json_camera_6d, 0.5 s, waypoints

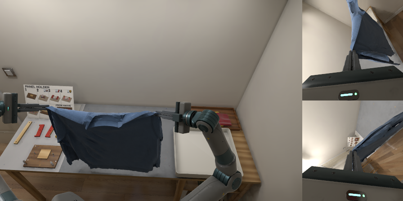R 37 62 930, -69 -7 72, -5 100 4, 4. L -505 33 943, 73 0 69, -5 100 5, 2. Base. Camera 1349, 2 -71 -70
{"right": {"position": [0.037, 0.062, 0.930], "rotation": [0.726, 0.004, 0.687, -0.048, 0.998, 0.045], "gripper": 0.004}, "left": {"position": [-0.505, 0.033, 0.943], "rotation": [0.686, 0.069, -0.725, -0.051, 0.998, 0.047], "gripper": 0.002}, "base": [0.000, 0.000, 0.000]}

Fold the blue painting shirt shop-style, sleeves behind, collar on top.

{"right": {"position": [0.037, 0.061, 0.930], "rotation": [0.726, 0.004, 0.688, -0.050, 0.998, 0.046], "gripper": 0.000}, "left": {"position": [-0.506, 0.033, 0.943], "rotation": [0.685, 0.069, -0.725, -0.049, 0.998, 0.049], "gripper": 0.001}, "base": [0.000, 0.000, 0.000]}
